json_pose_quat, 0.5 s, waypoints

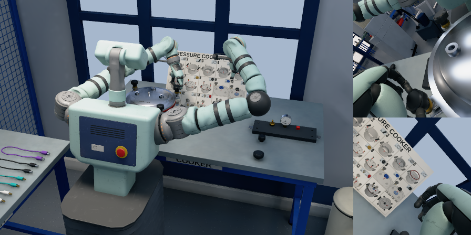R 473 -379 1141, 0 0 -100, 100 -5 0, 28, tips 13 11 90, 13 67 91, 5 36 62. L 509 -110 1032, 0 0 -100, 67 74 0, 19, tips 16 -17 92, 15 -60 92, 6 -38 52. Base. Camera -1154 -606 1924, 82 25 -52, 28 -96 -1
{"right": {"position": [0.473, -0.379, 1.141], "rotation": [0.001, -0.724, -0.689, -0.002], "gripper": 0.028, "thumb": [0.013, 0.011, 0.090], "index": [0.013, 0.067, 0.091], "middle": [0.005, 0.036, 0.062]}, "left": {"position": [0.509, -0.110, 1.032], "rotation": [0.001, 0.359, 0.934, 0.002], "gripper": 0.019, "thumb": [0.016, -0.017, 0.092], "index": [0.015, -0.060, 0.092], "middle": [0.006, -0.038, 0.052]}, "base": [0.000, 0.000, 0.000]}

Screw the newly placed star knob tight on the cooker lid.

{"right": {"position": [0.473, -0.378, 1.141]}, "left": {"position": [0.509, -0.109, 1.031], "rotation": [0.001, 0.362, 0.932, 0.001], "gripper": 0.030, "thumb": [0.014, -0.010, 0.091], "index": [0.013, -0.069, 0.092], "middle": [0.006, -0.037, 0.056]}}
